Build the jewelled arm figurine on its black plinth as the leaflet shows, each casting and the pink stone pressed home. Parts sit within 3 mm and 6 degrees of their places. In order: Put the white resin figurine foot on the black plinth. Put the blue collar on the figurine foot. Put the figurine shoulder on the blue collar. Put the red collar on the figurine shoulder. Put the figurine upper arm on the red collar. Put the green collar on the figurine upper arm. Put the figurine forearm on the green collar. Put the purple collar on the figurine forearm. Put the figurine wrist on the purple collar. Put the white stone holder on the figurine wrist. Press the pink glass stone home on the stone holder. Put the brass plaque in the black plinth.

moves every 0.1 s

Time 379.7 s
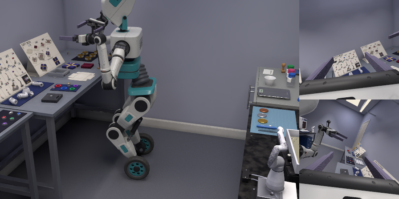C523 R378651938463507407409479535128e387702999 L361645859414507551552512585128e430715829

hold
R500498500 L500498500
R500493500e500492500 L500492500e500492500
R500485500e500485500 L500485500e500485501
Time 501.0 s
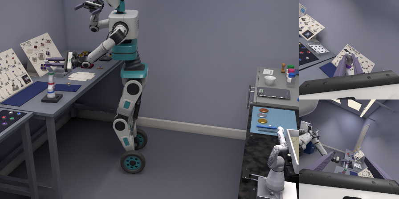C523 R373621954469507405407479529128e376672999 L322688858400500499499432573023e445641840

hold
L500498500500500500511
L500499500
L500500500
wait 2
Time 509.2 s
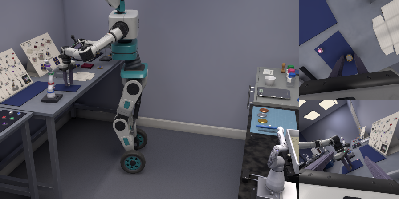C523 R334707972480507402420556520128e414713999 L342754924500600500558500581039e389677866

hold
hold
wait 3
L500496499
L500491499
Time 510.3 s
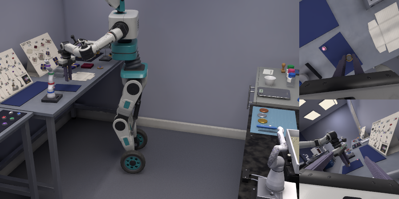C523 R334707972480507402420556520128e414713999 L342742924499600505558497582025e391672862

L505455504512500501500
L506453504514500502500
L506451504514500502500
L506450504514500502500
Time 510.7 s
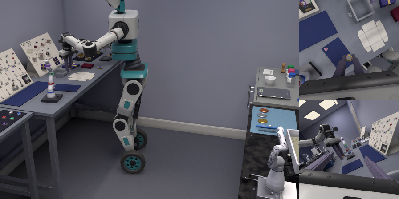C523 R334707972480507402420556520128e414713999 L345721926495597524558483580025e398665854

L506450505515500502500
L506450504515500502500
L506450504515501502500
L506451504514501502500
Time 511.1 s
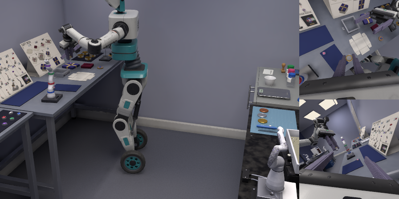C523 R334707972480507402420556520128e414713999 L347699927491589545559468574025e407659848

L505456504513500501500
L504462503511500501500
L503473502508500501500
L502483502505500501500
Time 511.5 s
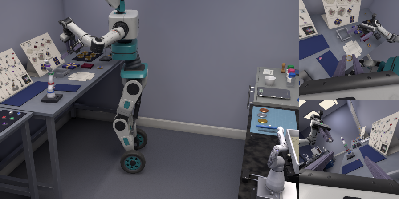C523 R334707972480507402420556520128e414713999 L349683929489580559560458568025e411656846

L501492501503500500500
hold
hold
hold
hold
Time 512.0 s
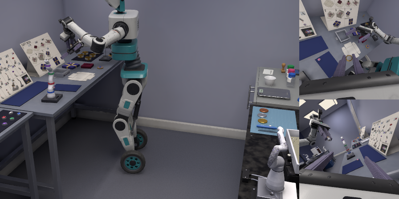C523 R334707972480507402420556520128e414713999 L350681929489579561560456567025e412656845

hold
L499497503502500500500
L497492507505499500500
L495486513509499499500
L493481518512498498500
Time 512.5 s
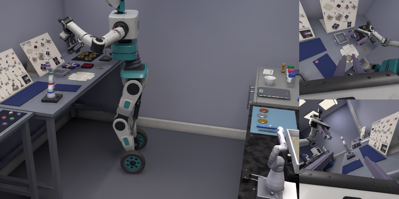C523 R334707972480507402420556520128e414713999 L348677932489574567559451564025e411657846

L490476522515497498500e494501503
L488472524518497498500e496502502
L487470523519496498500
L485469520518495497500
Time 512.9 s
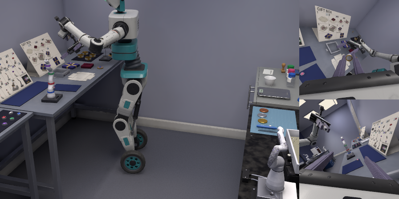C523 R334707972480507402420556520128e414712999 L343666942488556582555435552025e408658847

L483468517518495497500
L482468514518494497500
L480467511518493497500
L478467509517492496500
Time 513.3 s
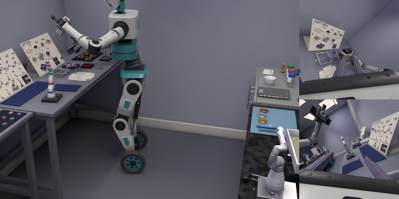C523 R334707972480507402420556520128e414712999 L335651948482533593547420537025e405661849

L476468505517492496500
L474469502516491496500
L472471498516491496500
L471471496516490495500
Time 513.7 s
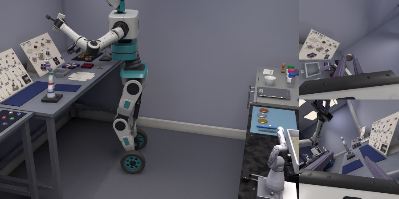C523 R334707972480507402420556520128e414712999 L324638949472511595538410522025e402663851

L470473493515489494500
L469475490514489494500
L468478487514489495500
L467480484514488494500
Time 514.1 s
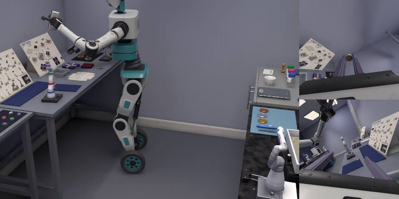C523 R334707972480507402420556520128e414712999 L310627945457493590528404506025e400664853

L467482482513487493500
L466484480512487493500
L466488478512487493500
L467491476512487492500
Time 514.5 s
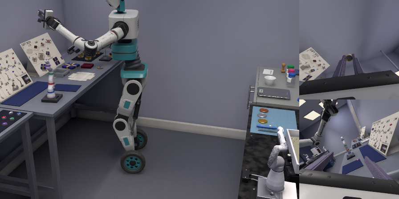C523 R334707972480507402420556520128e414712999 L296620936440482578518402492025e398663854

L468494473511487492500
L468496471510486492500
L469500471510486491500
L471502470510487491500
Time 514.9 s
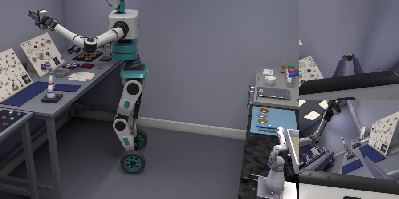C523 R334707972480507402420556520128e414712999 L282618924423480561508403478025e398657853

L475504471508488491500
L478506473507489492500
L480507473507489492500
L480510471506488491500
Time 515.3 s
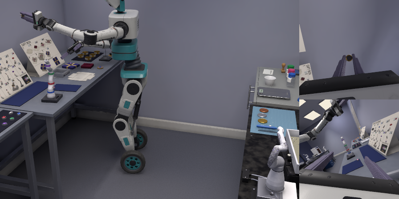C523 R334707972480507402420556520128e414712999 L272620912412483545501406467025e399644852

L480512468506488490500
L481515466507487489500
L482519465507486488500
L484520464507486488500
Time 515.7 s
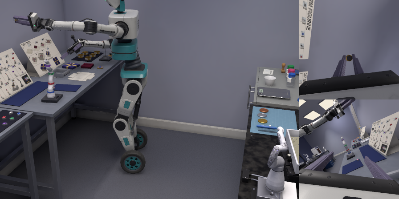C523 R334707972480507402420556520128e414712999 L264626898404493526495410456025e400627855

L487522465506486488500e498474513
L490523466506486488500e497477514
L493524467507487487500e497478515
L496523468507487487500e498483512
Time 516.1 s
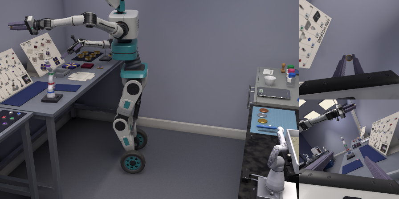C523 R334707972480507402420556520128e414713999 L260635882401509506489417445025e399617861

L499524470506488487500e497490508
L502526470506488487500e498496504
L505526471506488487500e498498503
L508526473506488486500e498498503
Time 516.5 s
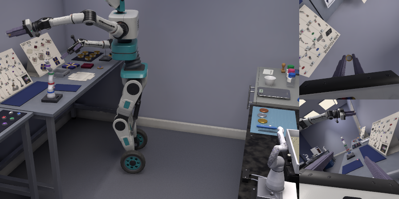C523 R334707972480507402420556520128e414713999 L261646869404528490485425436025e398615863

L510526475507488486500e497501502
L513526477507488486500e498506498
L516526478506489486500e498510495
L519525479507489486500e498512494
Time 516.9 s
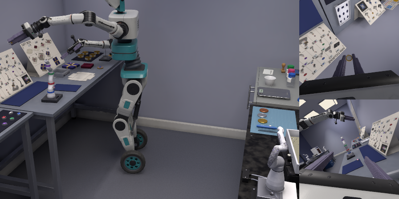C523 R334707972480507402420556520128e414713999 L266657858415548478483435426025e397617862

L521524482507489485500e498513495
L523522484507490485500e497512495
L525520487507490485500e498511496
L528519488507490485500e498511497
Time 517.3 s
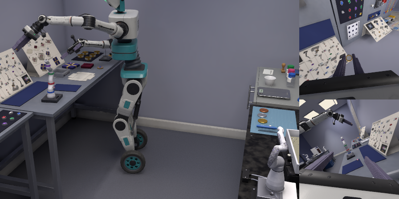C523 R334707972480507402420556520128e414712999 L276667851432568472482448416025e397622859

L529517491507491485500e498507499
L531515494507492485500
L533512495508492485500
L534510498508492485500
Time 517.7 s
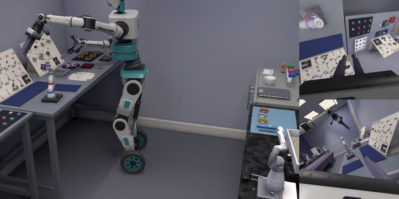C523 R334707972480507402420556520128e414713999 L290673849453584474483462409025e397624859

L535507501508492485500
L536504504509493484500
L537501506510493484500
L537499508510494485500e499494503
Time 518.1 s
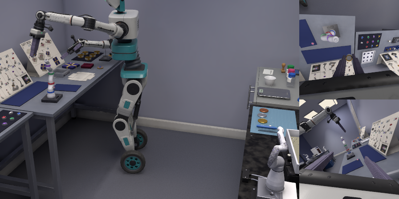C523 R334707972480507402420556520128e414713999 L306676850476595483487479403025e397624859

L536496510510495485500e500493504
L534496510509496486500
L528499509508496489500
L520504507506497492500
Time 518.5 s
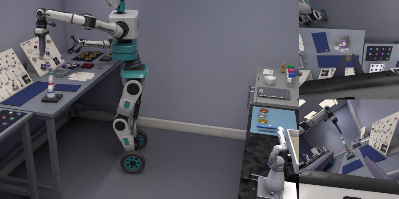C523 R334707972480507402420556520128e414713999 L320674854495600496491495401025e397622859

L513508504504499494500
R499500500 L506509502
L501507500
L500504500
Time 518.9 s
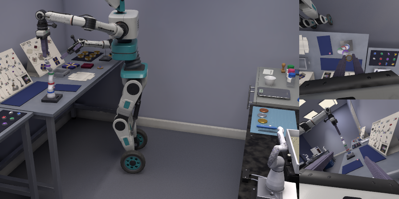C523 R334707972480507402420556520128e414713999 L324678856500600499491499400025e397624858

hold
hold
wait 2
L499501500500499500500
L499504499
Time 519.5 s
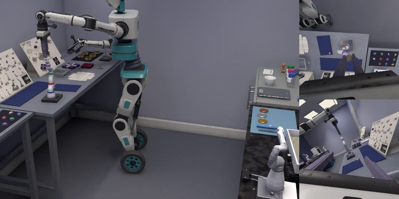C523 R334707972480507402420556520128e414713999 L324678856500600499492499400025e397624858

L499507499
L499509500
L499508500
L500505500
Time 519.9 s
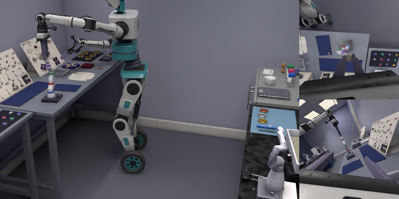C523 R334707972480507402420556520128e414713999 L323682855500600499492499400025e397625858

L500502500
L500501500
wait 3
L500504500
L500508500
L500511500
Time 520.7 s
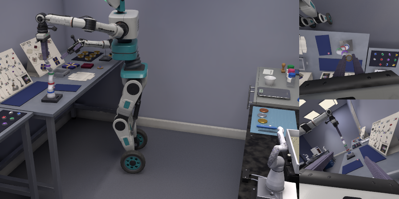C523 R334707972480507402420556520128e414713999 L323682856500600499492499400025e398626857

L500514500
L500514499500500499500
R499501499
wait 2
L500507499
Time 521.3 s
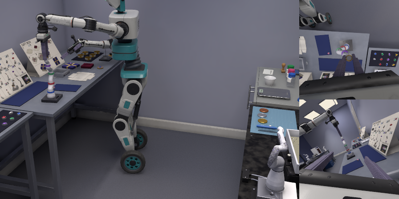C523 R334707972480507402420556520128e414713999 L323682856499600499492499400025e398626857

L500502500
L500498500
L500496500
hold
L500496500
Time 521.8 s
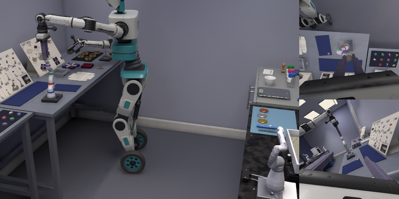C523 R334707972480507402420556520128e414713999 L323682855501600499492499400025e397626857

hold
hold
L500498500500500500510
L500499500e501497501
Le501497501
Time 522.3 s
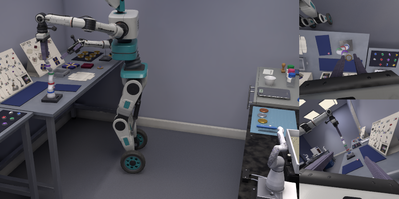C523 R334707972480507402420556520128e414712999 L323682855500600499492499400035e397625858

hold
L500502500
hold
hold
hold
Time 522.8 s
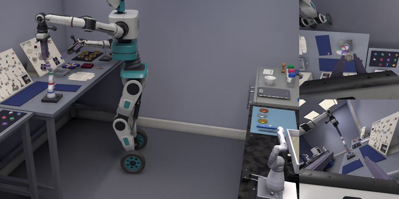C523 R334707972480507402420556520128e414713999 L323682855500600499492499400035e397625858

L500497500
L500493500
L498489503500500501500
L496489506500500502500
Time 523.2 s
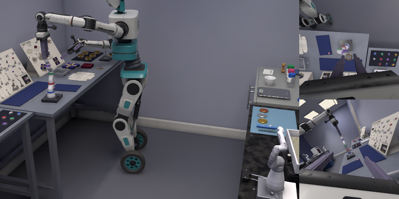C523 R334707972480507402420556520128e414713999 L323679856500600499492499400035e397624858

L491492513500500503500
L485498521500501505500
L478508530500501508500
L474516535500500510500e497501502
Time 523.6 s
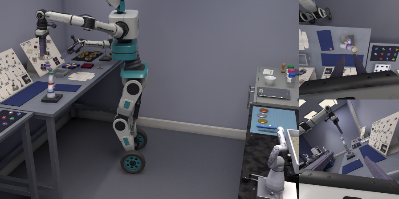C523 R334707972480507402420556520128e414713999 L316679865492600499492498400035e396624860

L473522537501500511500e496502502
L474526537501500512500
L477531535500500512500
L480534533500499512500
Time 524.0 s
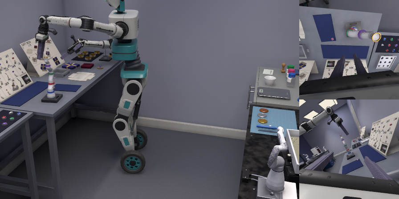C523 R334707972480507402420556520128e414713999 L305690880476597498492496400035e394626860

L486538529500498512500
L492542525500498512500e500511496
L499544523501498511500
L505544522502498509500e502520492
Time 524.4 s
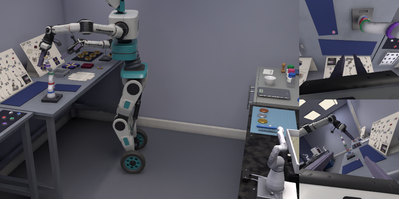C523 R334707972480507402420556520128e414713999 L301708892460591496496494400035e393631859

L512544521502498507500e502522492
L518543519503498505500e501517495
L524541519503497500500e498513499
L527539519503496496500e496513501
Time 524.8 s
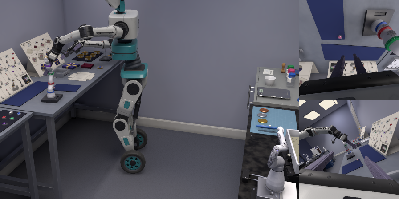C523 R334707972480507402420556520128e414713999 L308726901454589498501498400035e392639857

L528535517502496494500e495519501
L525528514501496493500
L519520509501497494500
L512513507501498495500
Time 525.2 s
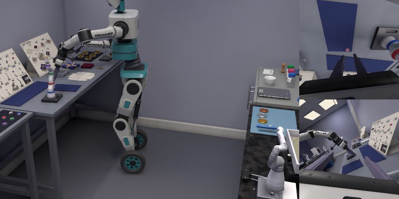C523 R334707972480507402420556520128e414712999 L319739907462593497506500400035e390645859

L506506503
hold
L501500500
hold
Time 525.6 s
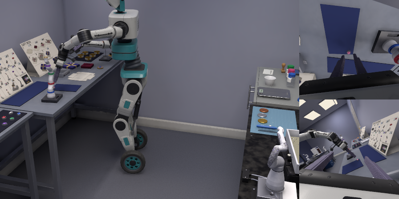C523 R334707972480507402420556520128e414712999 L320740908465594497507500400035e389645859

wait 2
L498503500
L496508500
L494514500
L492517501
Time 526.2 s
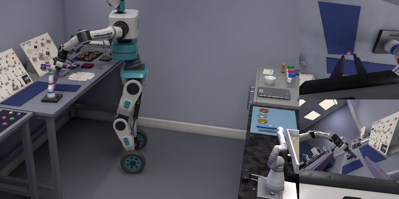C523 R334707972480507402420556520128e414712999 L319744908465594497507500400035e388647860

L493517500
L493515500
L495513500
L496511500500500500500
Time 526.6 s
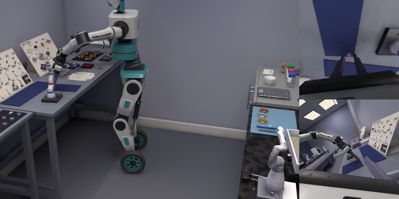C523 R334707972480507402420556520128e414712999 L316751908465594497507500400035e385650863

L497508500
L498504500
hold
hold
L500500499500500500465
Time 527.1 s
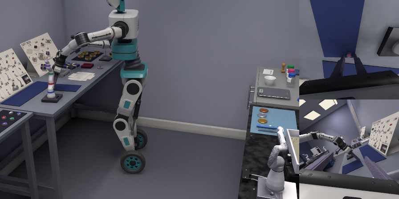C523 R334707972480507402420556520128e414712999 L315753908465594497507500400035e384652864

hold
hold
hold
hold
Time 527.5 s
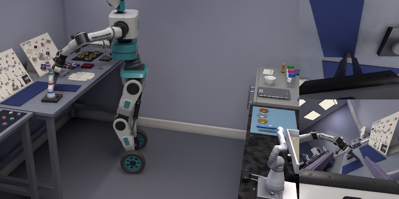C523 R334707972480507402420556520128e414712999 L315753908465594498507500400018e384652864

hold
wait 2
L500496500
L500490500
L501481498
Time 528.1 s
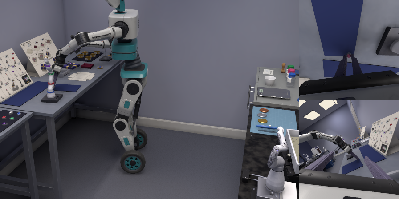C523 R334707972480507402420556520128e414712999 L315750908465594497507500400018e385651863

Re500501500 L501472495e508484492
L502462491e512481489
L503456487501499499500e517480486
L503452484
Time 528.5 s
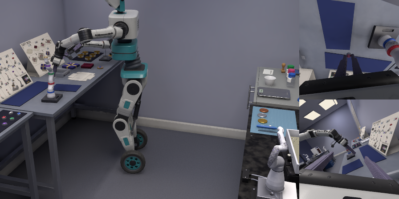C523 R334707972480507402420556520128e414713999 L316733903465594498508501400018e391643858

L503450481501498499500
L503450479500497499500
L502450477500497499500
L501451476500496499500
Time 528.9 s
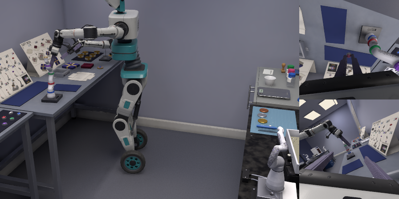C523 R334707972480507402420556520128e414713999 L317710894466594498512502401018e400638852

L501452474500495500500e516486493
L501452472500494500500e513487495
L500453471500494499500e511491496
L501456469499494499500e508492498
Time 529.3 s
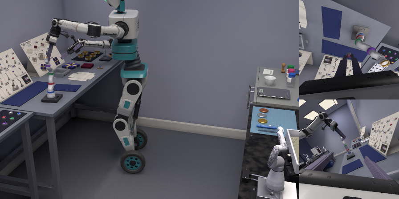C523 R334707972480507402420556520128e414713999 L318690881466594496520503402018e406633850

L501457467499493500500e509491498
L503460463499492500500
L505466460498491500500
L506476461498491500500
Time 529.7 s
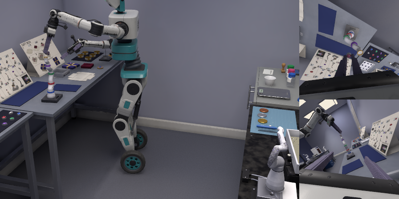C523 R334707972480507402420556520128e414713999 L320673865467594490532501405018e410630848

L507486465498492500500
L506497473498494500500
L504505483499496500500
L501508492
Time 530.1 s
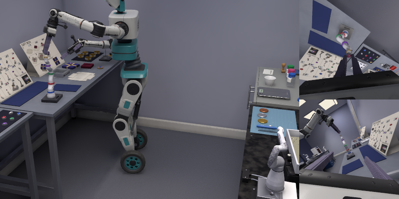C523 R334707972480507402420556520128e414713999 L322672855468594486539500408018e413632847

L500507498
L500504500
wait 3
L500500500
hold
hold
L500501500
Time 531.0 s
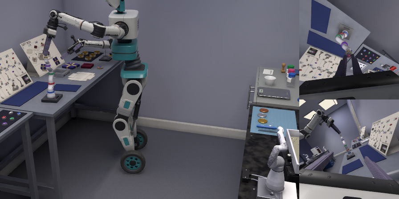C523 R334707972480507402420556520128e414713999 L322674855468594486539500408018e414632846

L500503500
L499505500
L499506500
L500505500
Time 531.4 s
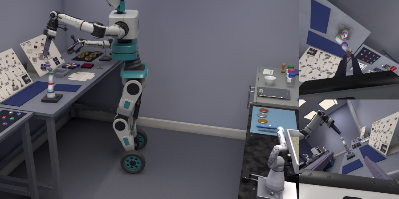C523 R334707972480507402420556520128e414713999 L322676855468594486539500408018e414633846

L500504500
hold
hold
hold
